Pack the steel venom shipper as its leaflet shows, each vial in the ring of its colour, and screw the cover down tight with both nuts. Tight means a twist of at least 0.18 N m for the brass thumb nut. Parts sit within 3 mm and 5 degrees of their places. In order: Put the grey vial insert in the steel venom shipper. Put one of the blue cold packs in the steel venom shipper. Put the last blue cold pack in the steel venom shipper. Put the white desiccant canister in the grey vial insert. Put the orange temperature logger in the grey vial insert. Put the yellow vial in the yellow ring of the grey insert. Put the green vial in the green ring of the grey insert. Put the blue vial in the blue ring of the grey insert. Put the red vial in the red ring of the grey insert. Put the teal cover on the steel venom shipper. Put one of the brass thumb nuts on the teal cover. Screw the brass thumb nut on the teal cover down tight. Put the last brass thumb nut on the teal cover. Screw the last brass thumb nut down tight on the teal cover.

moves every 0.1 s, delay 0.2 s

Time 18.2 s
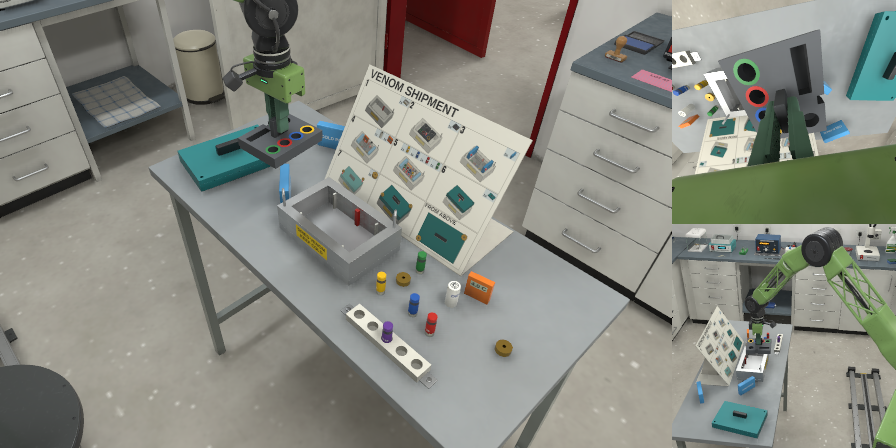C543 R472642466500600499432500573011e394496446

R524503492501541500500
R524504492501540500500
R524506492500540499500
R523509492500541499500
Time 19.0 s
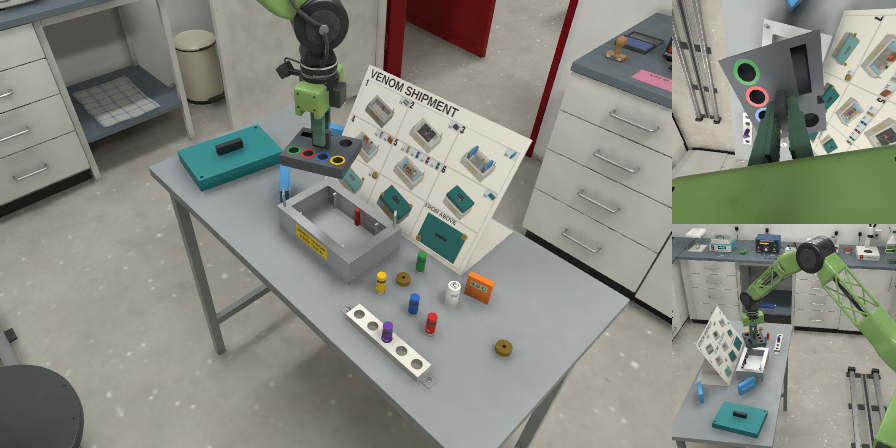C543 R493646459500600500545500589011e406508441

R508552497500514499500
R503551499
R500542500
R499531500
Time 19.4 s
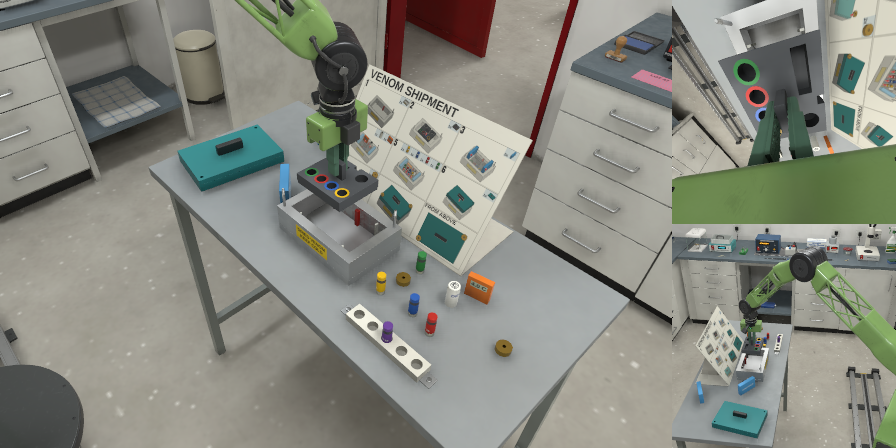C543 R499663457500600500575500566011e416521441

R499517500
R500508500
hold
hold
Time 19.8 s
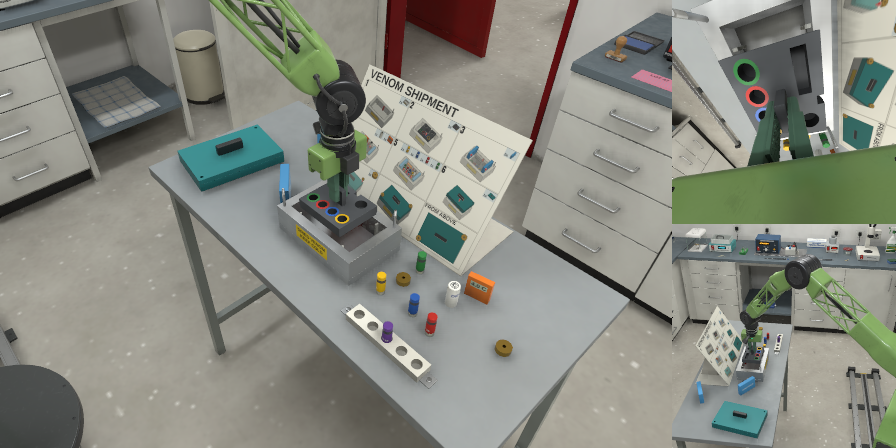C543 R499677457501600500575500566011e421530442

hold
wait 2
R500501500
R500502501
R500505501500499501500
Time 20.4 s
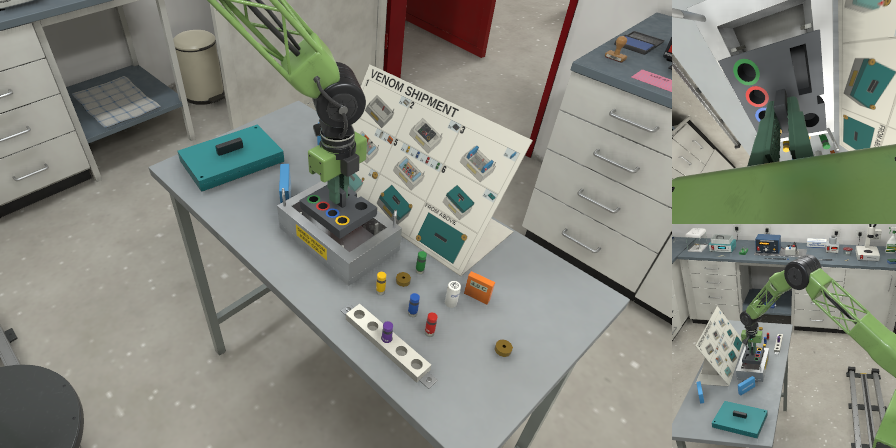C543 R499678457501600500575500566011e421531442

R499507502
R500509501501500501500
R500511501
R500514500
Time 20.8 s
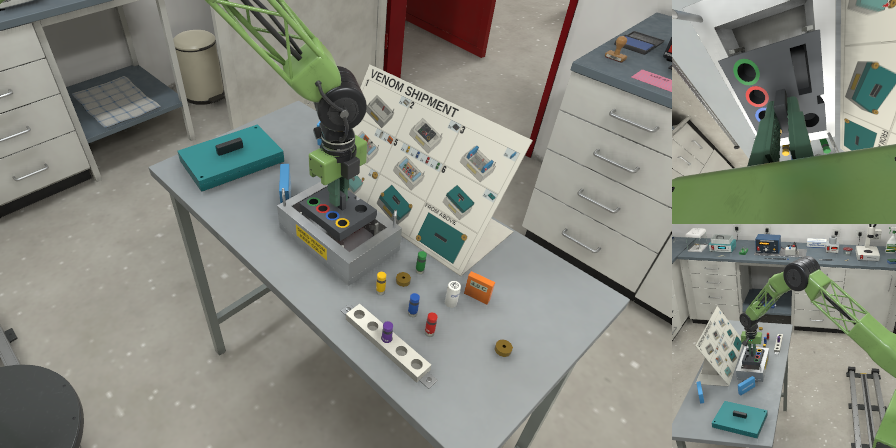C543 R499681457500600500575500566011e422532443

R499518500
R500519500
R500518500
R500515500
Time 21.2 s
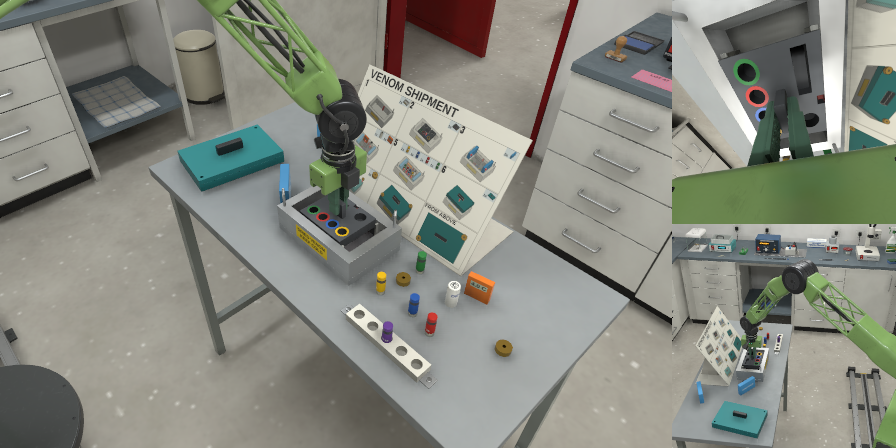C543 R499687457499600500575500566011e424537443

R500512500
R500508500
hold
R500501500
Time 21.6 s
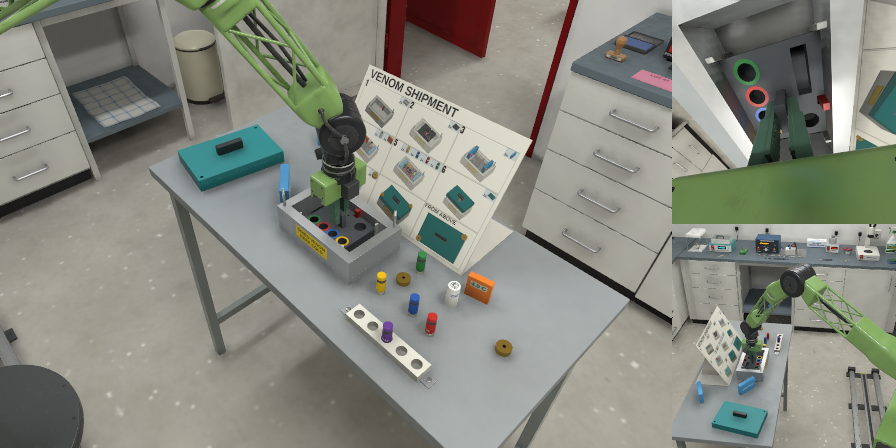C543 R499694457499600500575500566011e426541443

hold
hold
R500501500500500500527
hold
hold
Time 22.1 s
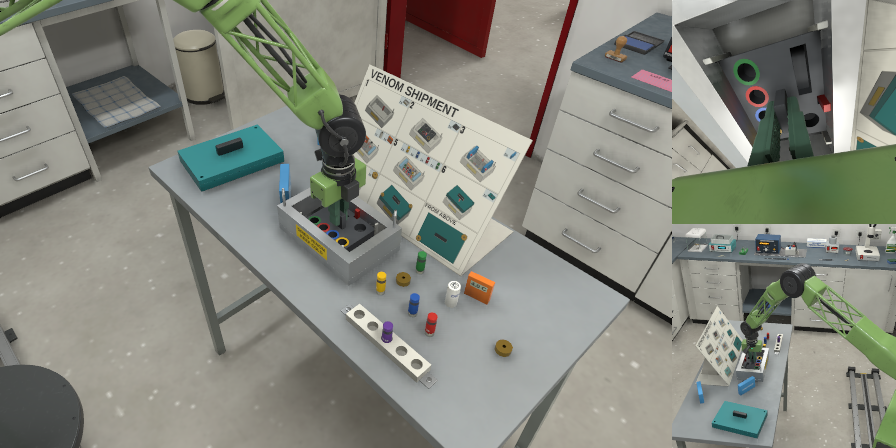C543 R499694457499600501575500566011e427542443

hold
hold
hold
hold
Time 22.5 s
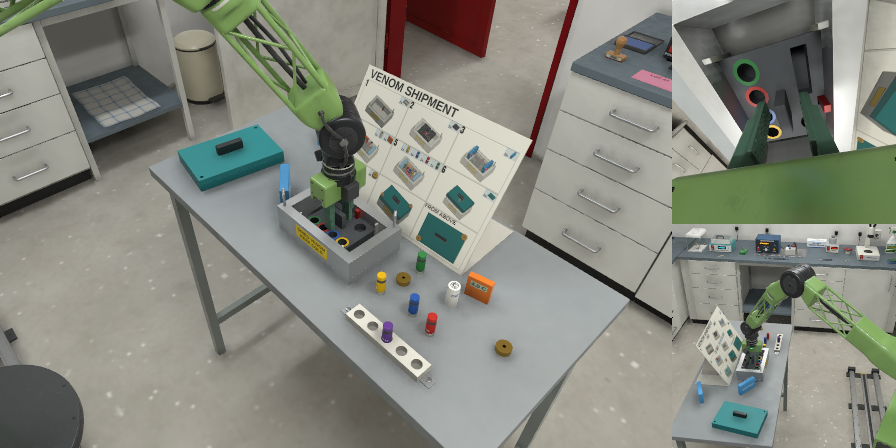C543 R499694457499600501575500566038e427542443

R500499500
R500497500
R500492500
R500486500
R499478500500500499500
R498474502501501498500
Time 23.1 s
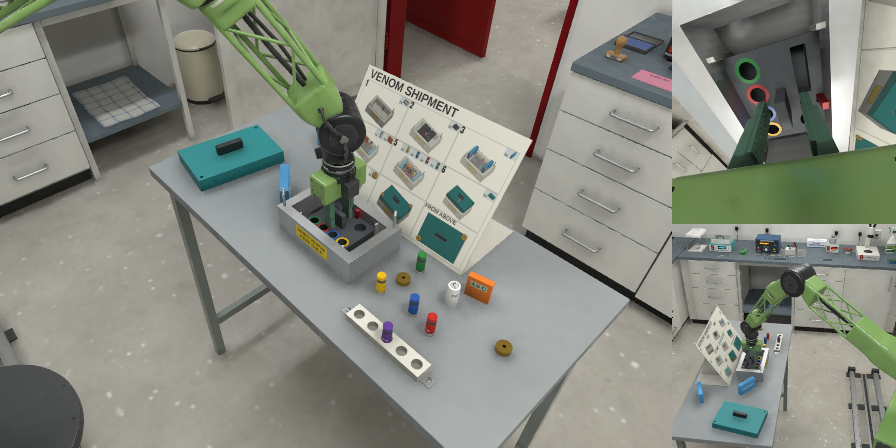C543 R499692457499600501575500566038e426541443

R491475511505507494500
R485479519509512489500
R478484525510516488500
R475489527510518490500
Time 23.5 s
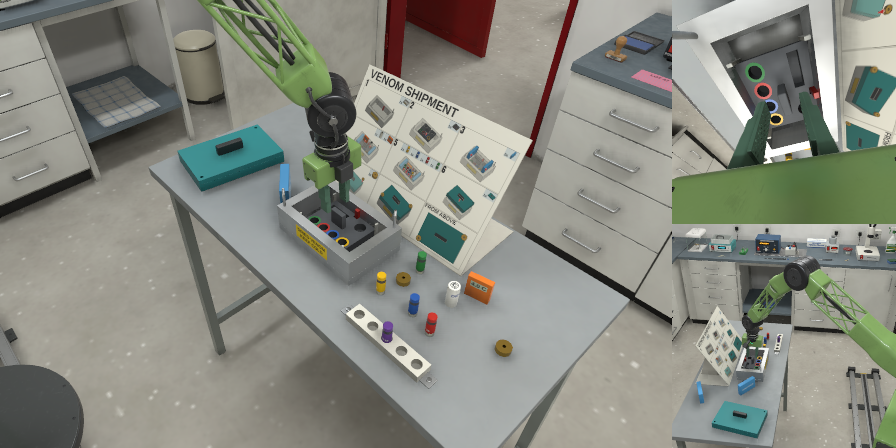C543 R496681462509599507580488559038e419528443

R472494528510519495500
R468496529511519502500
R465500531514519510500
R463504534517517518500
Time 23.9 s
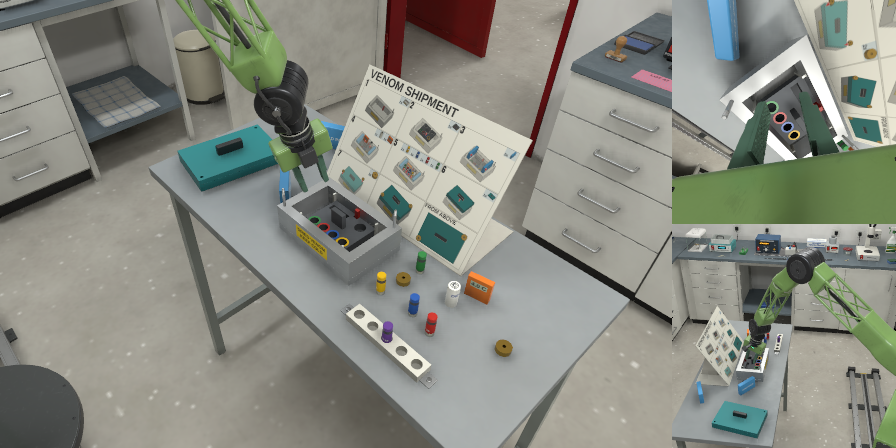C543 R484677474520596517592475531038e412518448

R466506533518514520500
R475509528515510517500
R484509519511506512500
R493507510506502507500
